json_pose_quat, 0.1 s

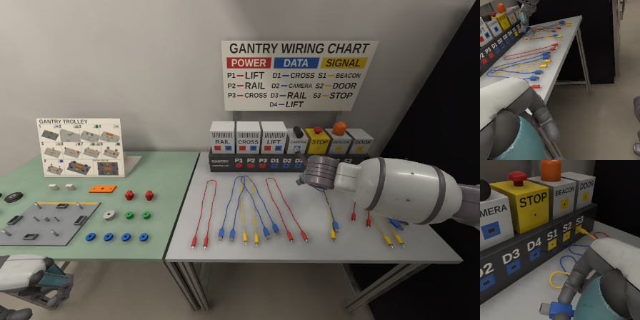R 723 -277 101, 41 22 -88, 45 -89 -1, 3, tips 25 41 133, 27 72 136, 9 56 79. L 296 413 143, -22 -13 -97, -51 86 0, 11, tips 24 -36 133, 26 -81 135, 8 -54 93. Base. Head 0 37. Camera 204 0 605, 80 0 -60, 0 -100 0
{"right": {"position": [0.723, -0.277, 0.101], "rotation": [0.061, -0.945, -0.223, -0.232], "gripper": 0.003, "thumb": [0.025, 0.041, 0.133], "index": [0.027, 0.072, 0.136], "middle": [0.009, 0.056, 0.079]}, "left": {"position": [0.296, 0.413, 0.143], "rotation": [0.126, 0.262, -0.956, 0.032], "gripper": 0.011, "thumb": [0.024, -0.036, 0.133], "index": [0.026, -0.081, 0.135], "middle": [0.008, -0.054, 0.093]}, "base": [0.000, 0.000, 0.000], "head": [0.000, 0.647]}

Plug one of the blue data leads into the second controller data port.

{"right": {"position": [0.742, -0.261, 0.087], "rotation": [0.027, -0.967, -0.098, -0.232], "gripper": 0.000, "thumb": [0.027, 0.059, 0.124], "index": [0.031, 0.055, 0.125]}, "left": {"rotation": [0.125, 0.262, -0.956, 0.033], "index": [0.026, -0.080, 0.135], "middle": [0.008, -0.054, 0.094]}, "head": [-0.003, 0.647]}
